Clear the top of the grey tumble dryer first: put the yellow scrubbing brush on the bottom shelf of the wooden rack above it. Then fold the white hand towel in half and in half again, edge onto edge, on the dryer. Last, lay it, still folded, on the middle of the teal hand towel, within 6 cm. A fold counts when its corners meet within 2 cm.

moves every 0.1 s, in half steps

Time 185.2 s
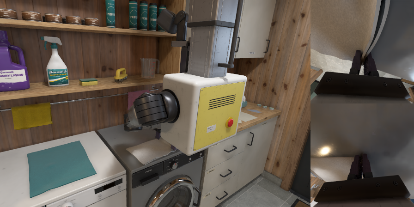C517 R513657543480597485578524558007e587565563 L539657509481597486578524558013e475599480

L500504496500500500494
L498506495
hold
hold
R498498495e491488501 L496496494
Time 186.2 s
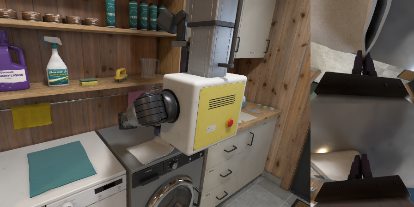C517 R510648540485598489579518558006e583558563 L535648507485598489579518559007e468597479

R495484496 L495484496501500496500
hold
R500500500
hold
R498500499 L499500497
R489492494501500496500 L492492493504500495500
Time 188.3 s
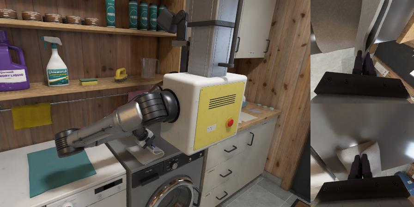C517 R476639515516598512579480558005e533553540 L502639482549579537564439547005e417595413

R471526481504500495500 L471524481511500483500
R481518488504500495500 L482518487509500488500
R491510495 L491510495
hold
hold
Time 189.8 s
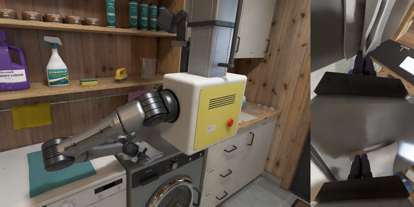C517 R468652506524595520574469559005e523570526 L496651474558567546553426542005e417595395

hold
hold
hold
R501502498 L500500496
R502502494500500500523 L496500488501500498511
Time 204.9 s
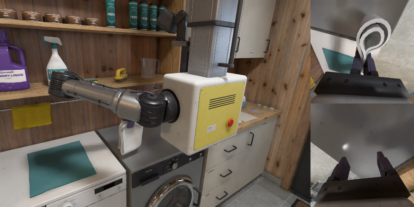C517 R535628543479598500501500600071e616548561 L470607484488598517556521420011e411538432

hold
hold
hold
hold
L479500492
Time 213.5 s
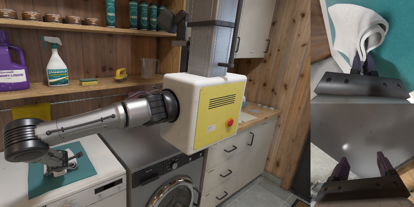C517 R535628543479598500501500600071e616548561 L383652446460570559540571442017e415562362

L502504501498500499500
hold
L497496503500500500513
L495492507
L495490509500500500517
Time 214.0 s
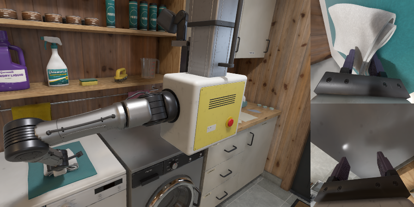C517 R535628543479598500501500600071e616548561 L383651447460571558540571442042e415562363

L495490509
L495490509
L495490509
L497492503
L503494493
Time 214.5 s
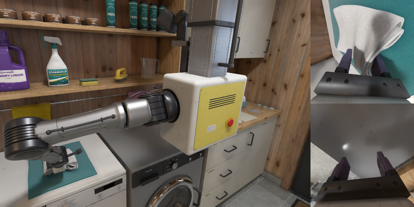C517 R535628543479598500501500600071e616548561 L382649448460571558540571442051e415561363

L512494481500500500503
L519494473
L520490465500500500507
L520482458
L515474454500500500503
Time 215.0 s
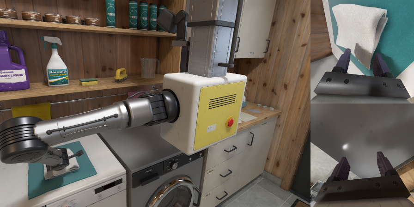C517 R535628543479598500501500600071e616548561 L387646439460571558540571442060e418558355

L505472453
L495472456
L495474462
L496478466500500500504
L496482471
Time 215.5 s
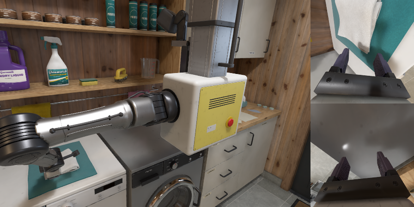C517 R535628543479598500501500600071e616548561 L387638428460571558540571442064e425551345

L497488480
L499494491
R499500502
hold
hold
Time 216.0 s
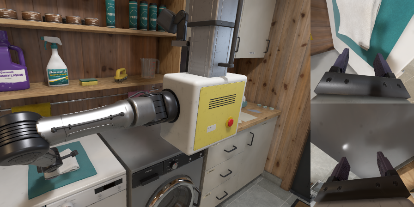C517 R535628544479598500501500600071e616548561 L387637426460571558540571442064e427550343

L497500501498492493500
L497500503497482486497
L493500506497472480500
L491500507495464474500
L493500506494460472500
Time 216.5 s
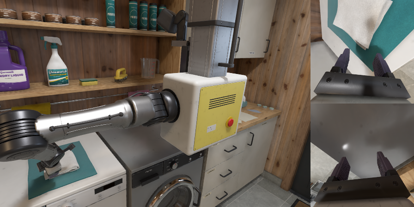C517 R535628544479598500501500600071e616548561 L385637428460579546565560453061e425549346

L495498507494460472496
L495498507494460472500
L493500506494460472497
L495502507494460470500
L495502509494460470500
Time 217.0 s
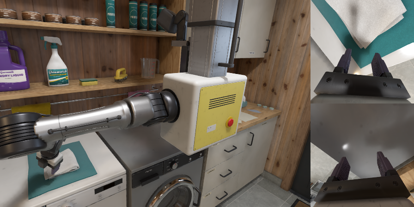C517 R535628544479598500501500600071e616548561 L384637429470591528591536481054e421552350

L495502509494460472500
L495504507494460472496
L495508509494460472500
L494512511494460472500
L493514512495460473500
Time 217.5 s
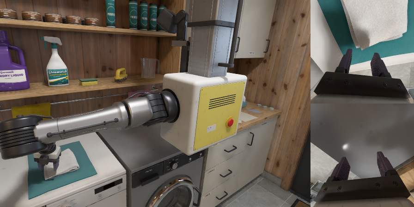C517 R535628544479598500501500600071e616548561 L382639432488598515598509517050e417557357

L493516512495460473496
L494520511494462470500
L494520511494464472500e483516539
L494518511494468476500
L495512509496472481500
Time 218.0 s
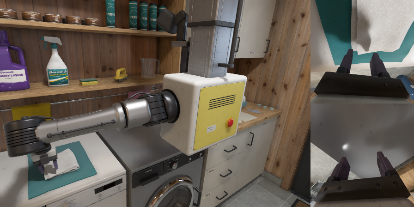C517 R535628544479598500501500600071e616548561 L380644435508599510588488547046e413562367

L499512504499480487500
L499508504499488491497
L499502502500494496497
L500500500498498499497
L500500500500500500497
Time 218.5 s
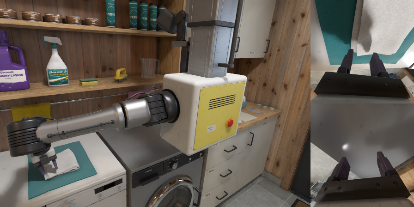C517 R535628544479598500501500600071e616548561 L380645435515598510581483556043e412563369

hold
hold
hold
L501500496500508506500
L502498494501518513500
L502496494505528521500
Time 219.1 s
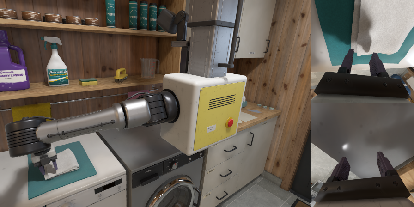C517 R535628544479598500501500600071e616548561 L380645435510599510585486551043e413562368

L502494494505536526497
L505494493505540527500
L505494493506540528500
L505494493506540528500
L502494494506540530500
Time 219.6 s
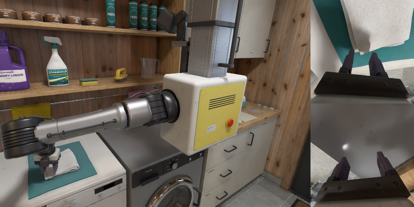C517 R535628544479598500501500600071e616548561 L381644433491599514598506520040e416559361

L504494495506540530500
L504496495506540528500
L504498495506540528497
L504500495506538528500
L504502495506538528500
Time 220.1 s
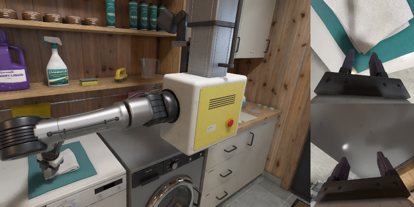C517 R535628544479598500501500600071e616548561 L382643432470591528591536480040e419556354

L504504495506540528500
L504508495506540528500
L502510494506538530500
L504510495506540530500
L504510495506540528500
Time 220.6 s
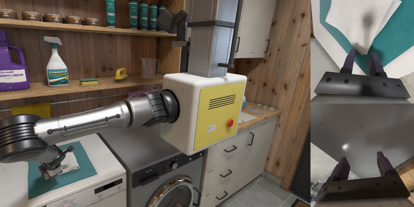C517 R535628544479598500501500600071e616548561 L383645431460579546564560452037e421554351

L503510497505536526500
L503512499503534525500
L497522507503522516500
L492532514
L489524517
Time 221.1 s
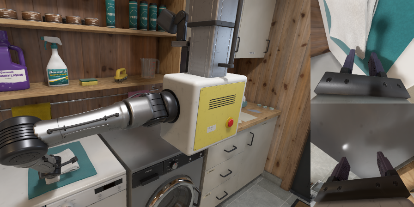C517 R535628543479598500501500600071e616548561 L383649431460571558540570442037e420557353

L490510515
L489500513
L491496512
L495492509
L499486504
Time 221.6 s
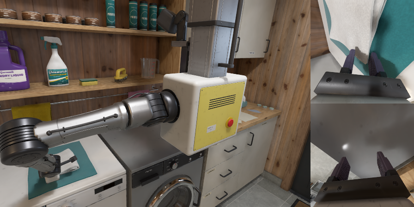C517 R535628544479598500501500600071e616548561 L381651435460571558541570442037e419559355

L497484501
L497486503
L495490509
L494494511
L493498512
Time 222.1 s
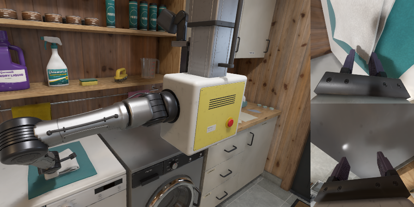C517 R535628544479598500501500600071e616548561 L380648437460571558541570442037e419558355

L491502512
hold
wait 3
L500500500500500500485
hold
hold
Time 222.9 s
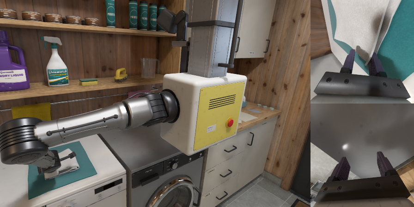C517 R535628544479598500501500600071e616548561 L378648438460571558541570442037e418559356

hold
hold
hold
L500500500500500500488
L503504497
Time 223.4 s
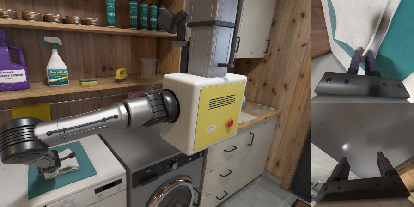C517 R535628544479598500501500600071e616548561 L378648438460571558541570442013e418559356

L505508493500500500493
L505510491500500500495
L505510491
L505508493
L504506495
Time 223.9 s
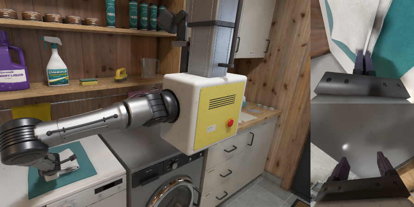C517 R535628544479598500501500600071e616548561 L380650436460571558540571442004e418559356

hold
hold
L496498500
L490494503
L487492506
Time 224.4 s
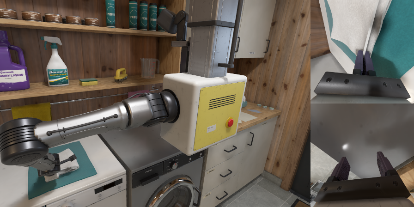C517 R535628544479598500501500600071e616548561 L379650436460571558541571442004e418559356

L485494507
L486498510
L486502508
L492504505
L497502501
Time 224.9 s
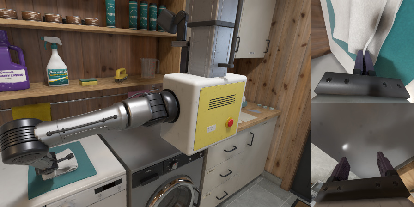C517 R535628544479598500501500600071e616548561 L376650438460571558541571442004e418560357

hold
hold
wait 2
L504504495
L509506493
L509506493
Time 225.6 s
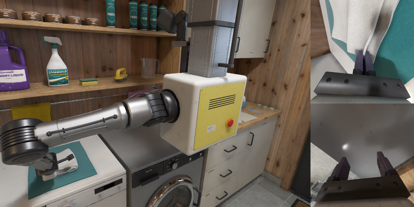C517 R535628544479598500501500600071e616548561 L377650437460571558540570442004e418560357

L505502498500500500513
hold
L499496502
L499496504
L496496505
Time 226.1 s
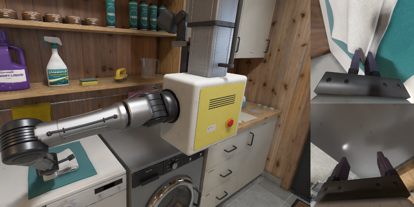C517 R535628544479598500501500600071e616548561 L377650437460571558540571442017e418560357

L490496498
L486498492
L477498487
L472498483500500500507
L471492476
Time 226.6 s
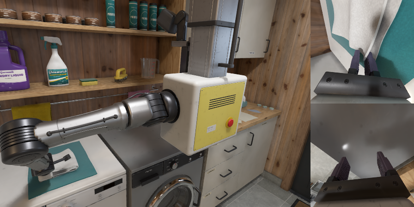C517 R535628544479598500501500600071e616548561 L372650435460571558540570442017e418559357

L473484470500500500521
L494474470
L519468473500500500520
L536470479
L542474484500500500511
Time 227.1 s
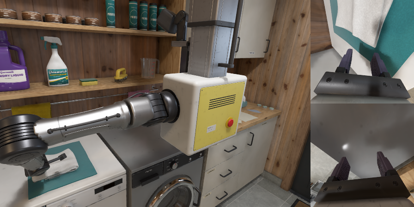C517 R535628543479598500501500600071e616548561 L373643427460571558540570442049e422553350

L541478488
Re499500502 L537482488500500500507e521490472
L531484490e518494475
L524486492e513492482
L515492495e508492490
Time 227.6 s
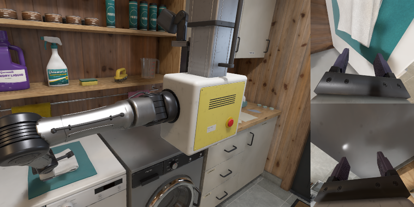C517 R535628544479598500501500600071e616548561 L383638424460571558541570442064e427550343

L504498500e501500496
hold
hold
L496486500495500496503
L493472502489500494506
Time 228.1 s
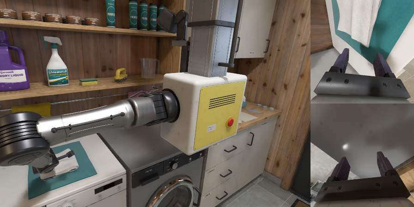C517 R535628544479598500501500600071e616548562 L383636424461572557541569441064e427548343

L490466503486500492500
L490460505485500490500
L492456505483500487509e494456515
L489448507482500487500
L487442506478500485504
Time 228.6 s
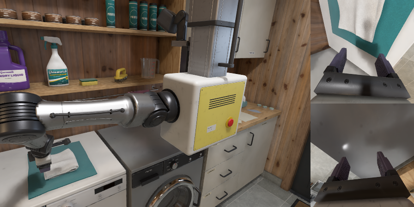C517 R535628544479598500501500600071e616548561 L381626425467582546547557432075e426537346

L489442507480500486500
L492452505482500487500
L494464504486500491500
L497474503491500495500
L497486501495500496500
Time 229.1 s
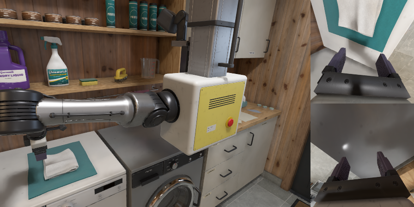C517 R535628544479598500501500600071e616548561 L378613426478592532553539424079e425536347

hold
hold
hold
hold
hold
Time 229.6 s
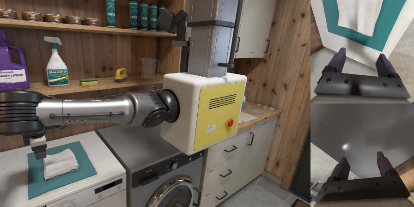C517 R535628544479598500501500600071e616548561 L378612427479593531553537424079e425536347

hold
hold
hold
hold
hold
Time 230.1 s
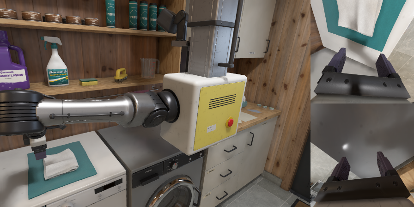C517 R535628544479598500501500600071e616548561 L378612427479593531553538424079e425536347

done
